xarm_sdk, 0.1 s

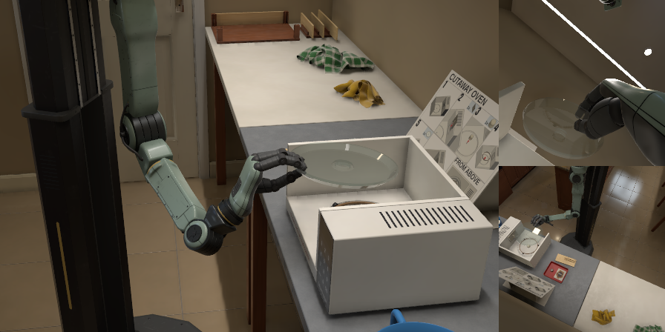R 488 -83 154, 90 42 10, -12 2 99, 2, tips 20 48 148, 28 70 150, 6 67 149, -16 73 146. Base. Camera 756 -1355 821, -25 85 -45, 96 29 0
arm.set_servo_cartesian([487.6, -83.0, 153.8, 84.2, 3.8, 114.9])
arm.set_gripper_position(12)
arm.move_thumb(19.7, 47.8, 148.2)
arm.move_index(27.5, 70.3, 149.7)
arm.move_middle(5.7, 66.8, 149.0)
arm.move_ring(-16.4, 73.1, 145.6)
base.move(0.0, 0.0, 0.0)

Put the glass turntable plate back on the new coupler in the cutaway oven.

arm.set_servo_cartesian([495.3, -79.6, 122.6, 83.6, 2.1, 115.3])
arm.set_gripper_position(4)
arm.move_thumb(22.6, 72.4, 138.4)
arm.move_index(26.3, 55.4, 144.5)
arm.move_middle(5.9, 63.0, 147.1)
arm.move_ring(-16.0, 69.4, 144.4)
